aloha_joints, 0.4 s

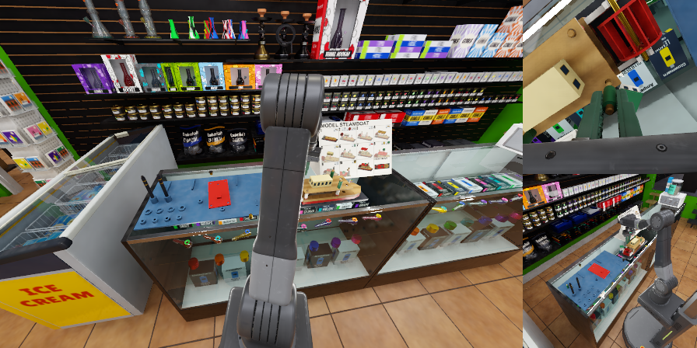R joints 8 31 74 0 74 9, 566 -136 130, 1 0 -100, 29 96 0, 13. Torso joints 480. Head 4 36. Camera -81 5 579, 81 6 -59, 7 -100 0
[0.137, 0.548, 1.284, -0.002, 1.299, 0.160, 0.12, 0.480, 0.069, 0.628]

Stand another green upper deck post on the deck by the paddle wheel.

[0.134, 0.551, 1.291, -0.004, 1.288, 0.163, 0.06, 0.480, 0.071, 0.628]
